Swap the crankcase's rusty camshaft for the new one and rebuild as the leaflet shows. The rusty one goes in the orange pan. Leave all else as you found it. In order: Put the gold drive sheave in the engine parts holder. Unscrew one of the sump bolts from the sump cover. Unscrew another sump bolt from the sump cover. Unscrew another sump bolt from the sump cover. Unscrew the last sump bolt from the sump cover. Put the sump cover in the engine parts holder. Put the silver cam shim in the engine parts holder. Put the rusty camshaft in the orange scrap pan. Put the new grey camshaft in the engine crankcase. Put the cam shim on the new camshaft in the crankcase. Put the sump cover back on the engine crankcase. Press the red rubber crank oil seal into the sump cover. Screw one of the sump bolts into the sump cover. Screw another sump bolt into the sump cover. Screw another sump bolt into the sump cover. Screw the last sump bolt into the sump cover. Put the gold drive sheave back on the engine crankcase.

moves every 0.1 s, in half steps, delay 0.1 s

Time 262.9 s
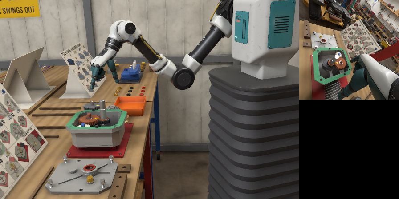C519 R449586550500600500424500435072t515488623i515605624m506544575r490541566l479539560e527588571

hold
hold
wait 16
R495498491t500502500i500496501
R486500479500498500500t500511501i500482498
R468506459500494500500t500514501i500482497
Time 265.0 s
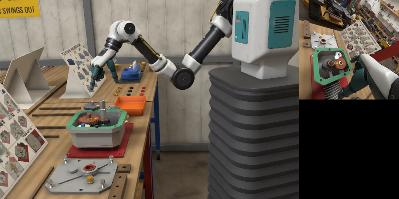C519 R448586549500600500424500435068t515490623i515602624m506544575r490541566l479539560e527588571

R450512441500490500500t500513498i500485489
R435526427500490500500t500512492i501488485
R434542423501490502500t501513483i501490488
R456562446501492502500t501510485
R480572473t500510491i500498499
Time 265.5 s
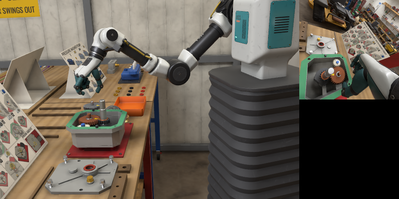C519 R435594534501600500429500429031t516513612i516576608m506544575r490541566l479539560e521580561

R496562495t499501501i501497499
R502542499501500502500t500509499i502488497m500500497r500500498l500500498
R504518501t500502498i500498499m500500499r500499500l501500500
Rt501510495i501494498m500500498r500500499l500500499
Rt501499499i499505502m500500502r500500501l500500501
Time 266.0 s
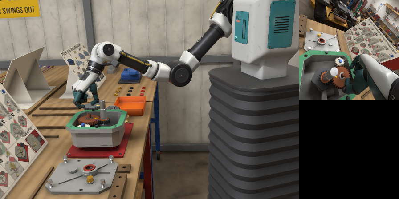C519 R433605533500600500430500428018t516523606i517569606m506543573r490540565l479539559e523582560

R501496498r500500501
hold
hold
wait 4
R502510499
R502526499
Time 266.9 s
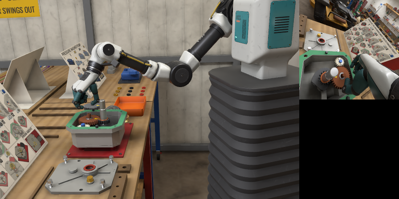C519 R433605533500600500430500428021t517522606i517572608m506543575r490540566l479539560e523582560

R504544499
R504552499
R504548499
R502534499
R501514498
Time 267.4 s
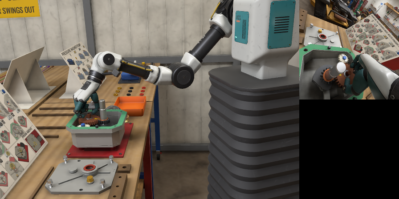C519 R433616533500600500430500428021t517522606i517572608m506543575r490540566l479539560e525584561

hold
hold
Rt500505501i500496501
hold
Rt500504500i500496501
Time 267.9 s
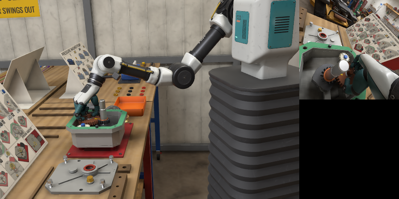C519 R433617533500600500430500428020t517522606i517571607m506543575r490540566l479539560e525584561

Rt500502500i500495501
hold
Rt501502500i501495500
Rt501503500i501495500
Rt500498500i501495500
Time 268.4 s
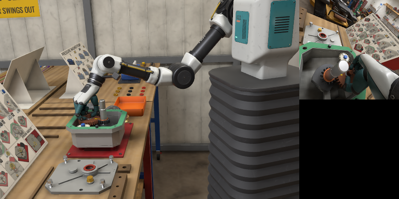C519 R433617532500600500430500428012t517527607i518564608m506543574r490540566l479539560e525584561

Rt500499500i499500500
Rt500503499i500498499m500500499r500500499l500500499
Rt500505498i500498499m500500497r500500497l501500497
Rt500504499
R504502499i501495499m500500497r500500497l501501497
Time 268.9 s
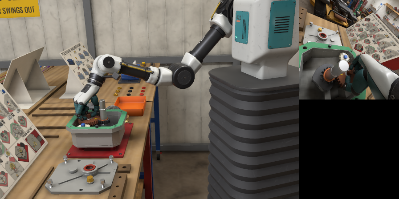C519 R433617533500600500430500428010t517528606i518563608m506544573r490540565l479539558e525584561

Rm500500497r500500497
Ri501495498m500500497r500500497l500500498
Rm500500497r500500497l500500498
hold
Rm500500497r500501498l500501498
hold
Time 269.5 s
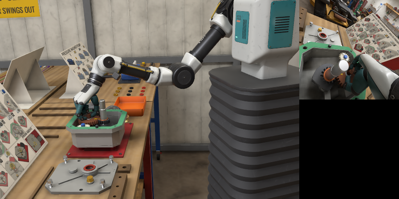C519 R433617533500600500430500428010t518528607i518564608m506544568r490540559l479540554e525584561

hold
R504494499m500501499r499501499l500501499
R504486499
R503478497
R503470497
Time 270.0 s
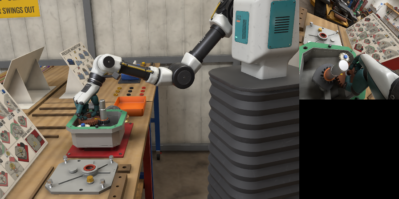C519 R433616533500600500430500428010t518528607i518563608m506544565r490542557l478541552e525584561

R503464497
R504462499
R502462499
R502464499
R502474499
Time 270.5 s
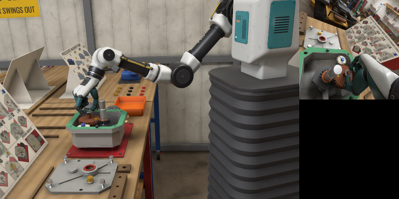C519 R433609533500600500430500428010t518528607i518563608m506545565r490542557l478541552e524583560

hold
hold
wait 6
R501496512500504500500
R500496529500510500500
R499498561500518500500
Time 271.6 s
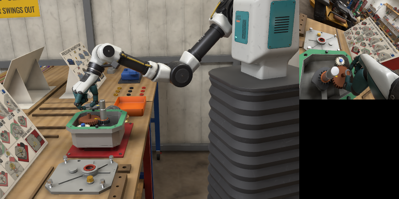C519 R433606533500600500430500429010t518528607i518563608m506545565r490542557l478541552e523582560

R496500588500526500500
R494500618500534500500
R491500638500540500500
R492500648500542500500
R491502650500542500500
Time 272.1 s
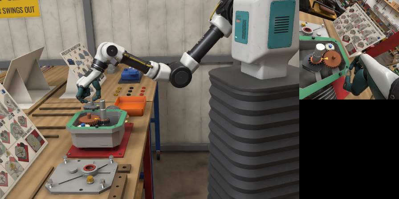C519 R431607556500600500415500447010t518528607i518563608m506545565r490542557l478541552e525586575

R490500648501542502500
R490500648502544501500
R492500648502544499500
R492506648502544499500
R493528637500540500500
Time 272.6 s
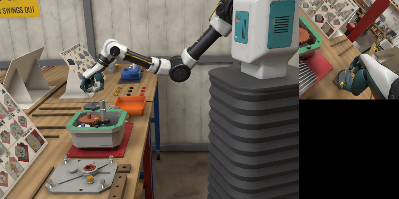C519 R428608597500600500401500485010t518528607i518563608m506545565r490542557l478541552e528584604

R493556621501534502500
R496586587501524502500
R500602550502516501500
R502604520
R503594503
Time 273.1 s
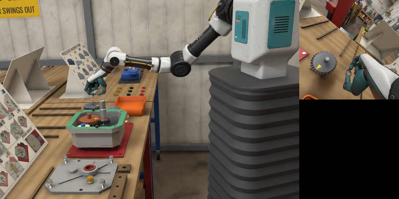C519 R426624620500600500400500506010t518528607i518563608m506545565r490542557l478541552e530583610

R503574497
R503550497
R503532497
R503522497
R501512498
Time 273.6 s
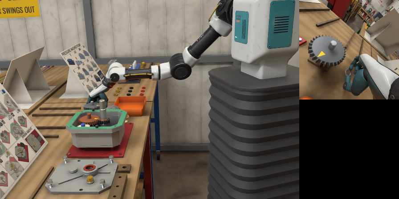C519 R427641621500600500400500507010t518528607i518563608m506545565r490542557l478541552e530585605

hold
hold
hold
Ri500496499
Rt500501500i500499500
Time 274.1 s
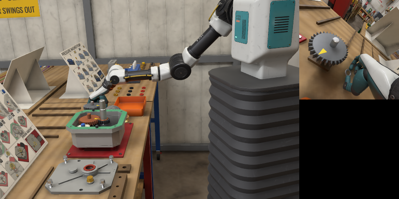C519 R426643621500600501400500507010t518529607i518563608m506545565r490542557l478541552e529585604

Rt500499500i500501500
Rt500496500i500503499
Rt500494501i500506500
Rt499495500i499507500m500499504r500500503l500500502
Rm500500506r500500504l500500503
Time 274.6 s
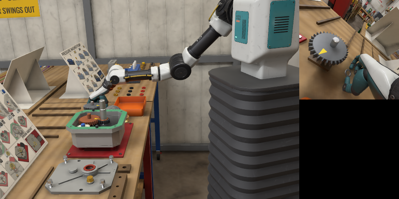C519 R426643621500600501400500507017t517524607i518568608m506544565r490542557l478541552e529585604

Rm500500506r500499503l501498505
Rm500500505r500500502l500499503
Rr500500502
Rm500500502r500500502l500500502
R504494499m500500501r500500502
R504492499r500500502
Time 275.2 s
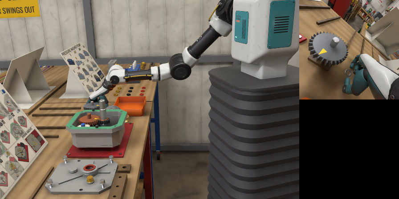C519 R426643621500600501400500507020t516522607i517572608m506544573r490541563l478540557e529585604

R504484499r500500502l501500501
R501474498
R501454498r500499501l500499501
R502432499r500499501l500499501
R504408499
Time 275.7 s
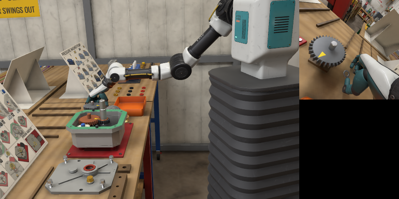C519 R426639620500600501400500507020t516522607i517572608m506544574r490541565l479540559e530585605

R504396499
R504400499
R504416499
R501438498
R501460498
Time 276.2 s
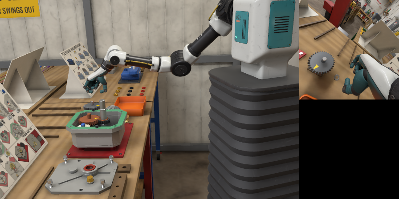C519 R427617621499600501400499507020t516522607i517572608m506544574r490540566l478539560e530582611

R501478498
hold
hold
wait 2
Rt501498504i499503506
Rt501490512i498514514
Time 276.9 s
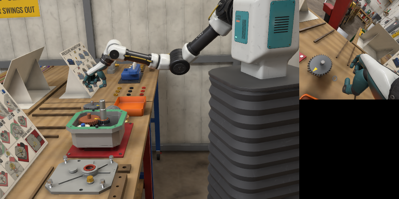C519 R427612620500600501400500507020t516522607i517572608m506544574r490540566l478539560e529581612

Rt502477516i498526515
Rt498470511i500528508
Rt499477504
Rt498490499
Rt499497499
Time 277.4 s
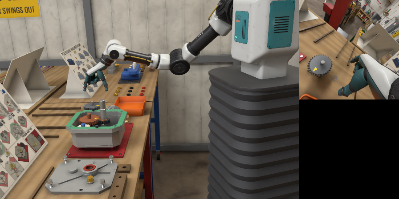C519 R426613620500600501400500507068t516491624i515605624m506544574r490540566l478539560e529581612

hold
R504494499t499506501i499495501
R503484497t500512501i500489501
R502470493t500513501i500487501
R504452472500492500500t500512500i500487500
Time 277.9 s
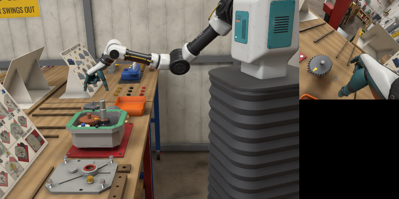C519 R427612620500600501400500507061t515495624i515599625m506544574r490540566l478539560e529581612

R507444444500484500500t500511500i500487500
R512454403500472500500t500512500i500487500
R513472371500464500500t500512500i500487500
R515484354499460498500t500511500i500488500
R513484349499458498500t500509500i500490500
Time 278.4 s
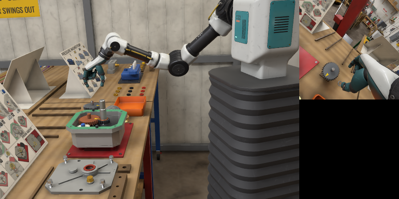C519 R428603604500600501400500491031t515514625i515578625m506544574r490540566l478539560e527582606

R515484350500458500500t500509500i500495500
R516484352498458501500t500499500
R517486354500458500500t500504499i500493499m500500499r500500498l501500498
R514484351500456500500t500501500i500498500m500500501r501500500l501500500
R514486351500458500500t500507499i500496499m500500499r500500499l500500499
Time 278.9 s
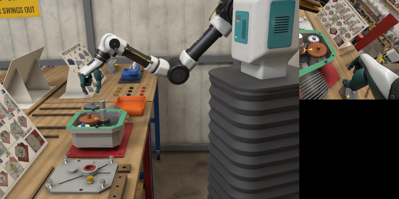C519 R431600565500600501411500454016t515524624i515566625m506544573r490540565l479539559e523585578

R515488354500460500500t500501500i500499500m500500501r500500501l500500501
R514500373500464500500t500501500i500502500
R513512399500470500500
R508522440498482499500
R505524474498492501500
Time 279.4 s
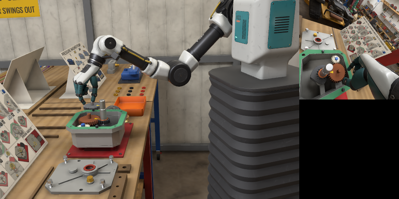C519 R434600536500600501428501431013t515527624i515567625m506544574r490540566l479539560e522581561

R503516495
R504506499
hold
hold
hold
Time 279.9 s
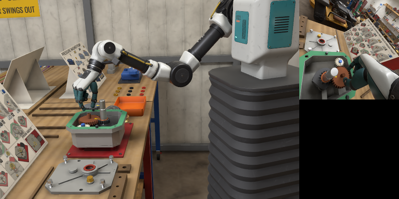C519 R434603533500600500430500428014t515527624i515567625m506544574r490540566l479539560e523582559

hold
hold
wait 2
R502506499
R502516499
R504528499
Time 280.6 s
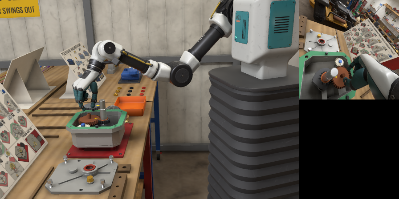C519 R434604533500600500430500429014t515527624i515567625m506544574r490540566l479539560e523582560

R504534499
R504532499
R502524499
R501510498500500500500
hold
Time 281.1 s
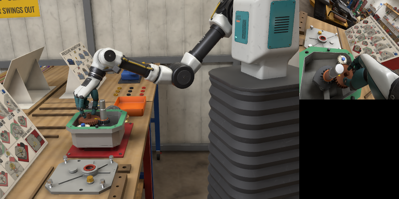C519 R434611533500600500430500429014t515527624i515567625m506544574r490540566l479539560e525584560

hold
hold
Rt500504500i500497500
hold
Rt500504500i500497500
Rt500504500i500497500
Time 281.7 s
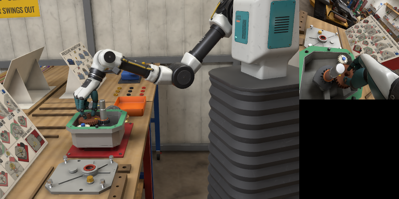C519 R434612533500600500430500429009t515530624i516565625m506544574r490540566l479539560e525584560

Ri500497500
Rt500504500i500497500
Rt500504500i500496500
Rt500502500
Rt499500500i500499500
Rt501513496i502489496m500500498r500500499l500500499
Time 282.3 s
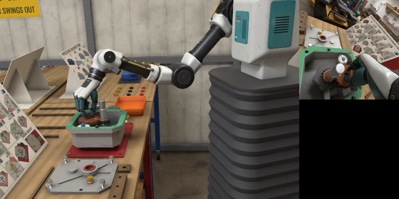C519 R434612533500600500430500429003t515534625i516561625m506544574r490540566l479539560e525584560

Rt503526489i504477490m500500497r500500497l501500497
Rt504534483i506469484m500500497
Rt504532484m500500497r500500497l501501497
Rm500500497r500500497l501500497
Ri506469484m500500497r500500497l500500498
Rm500500497r500500497l500500498
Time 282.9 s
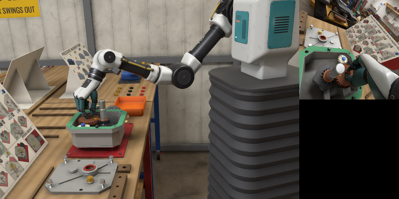C519 R434612533500600500430500428000t515537624i516559625m506544570r490540562l479539556e525584560

hold
Rm500500497r500501497l500501498
hold
Rm500500497l500501498
hold
Rt505531485m500501498r499501499l500501499
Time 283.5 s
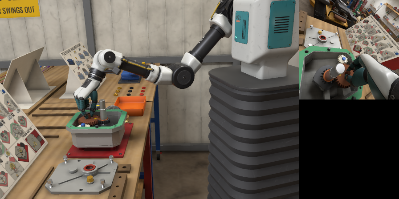C519 R434612533500600500430500429000t515537624i516559625m507544564r490541557l478541551e525584560

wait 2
R504488499r500502499
R504478499
R502466499
R501454498
R501438498
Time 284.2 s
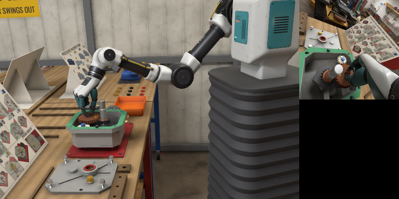C519 R434609533500600500430500428000t515537624i516559625m507545563r490543556l478541551e525584560

R503426497
R503418497
R504418499
R502430499
R502446499
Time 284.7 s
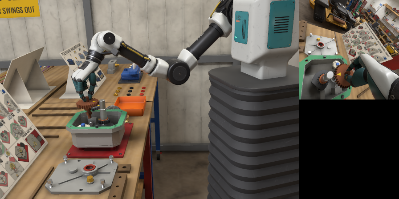C519 R434593533500600500430500429000t515537624i516559625m507545563r490543556l478541551e521579559

R504468499
hold
hold
hold
hold
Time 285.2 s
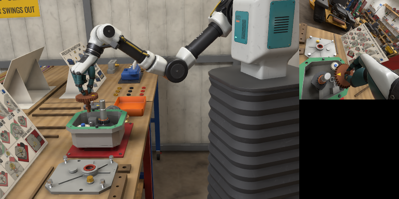C519 R434588533500600500430500429000t515537624i516559625m507545563r490543556l478541551e519577558

hold
hold
hold
hold
R505494509500506500500
R509494523500516500500
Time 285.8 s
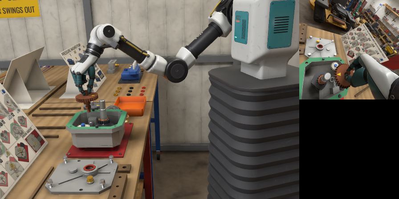C519 R434588533500600500430500429000t515537624i516559625m507545563r490543556l478541551e519577558

R514496550500532500500
R518498572500548500500
R524500597500564500500
R527502615500576500500
R529502625502580499500
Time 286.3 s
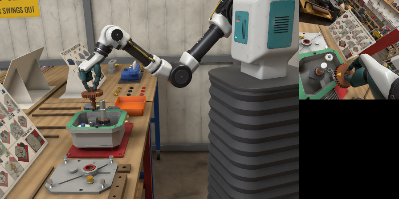C519 R437590549500600499409500459000t515537624i516559625m507545563r490543556l478541551e523583564

R528502629502584499500t506531485
R530504629502582499500
R535510629502582499500
R541518628502576499500
R548526624502566499500
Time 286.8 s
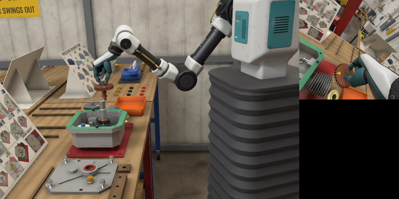C519 R446594584500600499405500532000t518537624i516559625m507545563r490543556l478541551e533592583

R554534616502554499500
R556540609502544499500
R554540593502534499500
R549534576502526499500
R536524552500518500500t502531485
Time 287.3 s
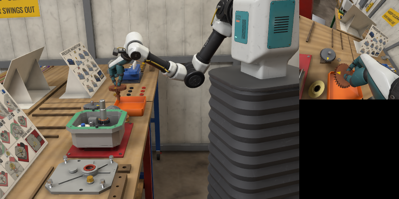C519 R458604609500600500423500563000t518537624i516559625m507545563r490543556l478541551e546595607

R523512531500512500500
R512502513
hold
hold
hold
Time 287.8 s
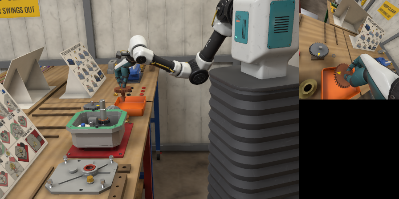C519 R461607614500600500426500567000t517537624i516559625m507545563r490543556l478541551e550594612

R504506499
R504520501
R505542503
R504552501
R504548499
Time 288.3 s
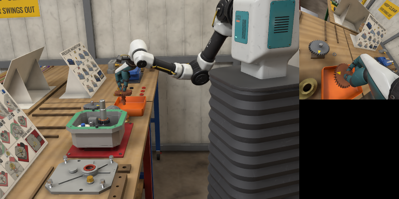C519 R461613614501600500426501567000t517537624i516559625m507545563r490543556l478541551e552595612

R506534500
R513516511t501531484
R525504522
R532500532
R538504537
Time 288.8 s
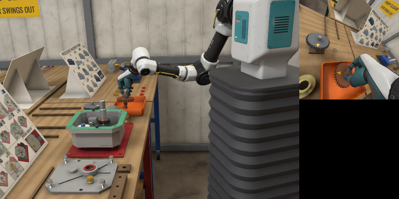C519 R465621618500600500426500567000t517537624i516559625m507545563r490543556l478541551e559595618

R538510537
R535514534
R529518527
R522516519
R513508511
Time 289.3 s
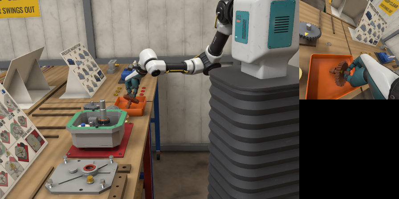C519 R472625626500600500426500567000t516538624i516559625m507545563r490543556l478541551e568587632

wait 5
R499496498t502530485i506468483
hold
R499496498
hold
R499496498
hold
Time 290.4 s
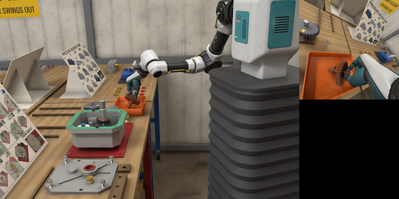C519 R472626627500600500426500567000t516537624i516559625m507545563r490543556l478541551e569587632

R499498498t501516494i503483493
Rt501500500i500499500
Rt500498500i500502500
Rt500497500i499504500
Rt500491500i500507500m500500502r500499502l500499502
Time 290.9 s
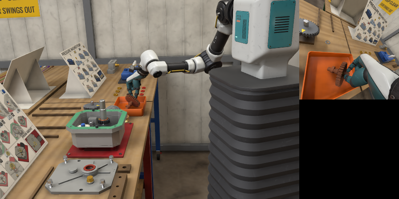C519 R472626627500600500426500567002t516536624i516560625m507545563r490543556l478541551e569587632

Rt499491500i499505500m500501504r500497503l501497503
Rm500499504r500499505l501499505
Ri499501500m500498507r500499503l500499503
Rm500499506r500500502l500500502
R501496498m500501504r500500502l500500502
